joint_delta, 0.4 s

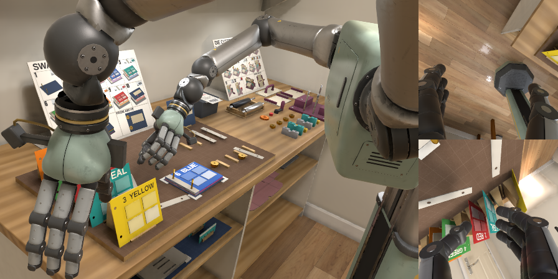R joints 88 53 -112 112 -19 5 18, 536 -58 120, 24 74 -63, -67 59 45, 38, tips 0 -36 145, 23 21 147, 0 19 147, -23 20 147. L joints -25 141 13 107 -54 36 -134, 494 403 269, 0 0 -100, 0 -100 0, 126, tips 0 76 145, 23 -74 147, 0 -74 147, -23 -74 147. Torso joints 731. Base. Camera 307 786 610, 9 -90 -43, -98 -16 14

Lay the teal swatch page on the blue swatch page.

R438483493440646558332480t500514499i500494500m500497500r500496500 B500500500
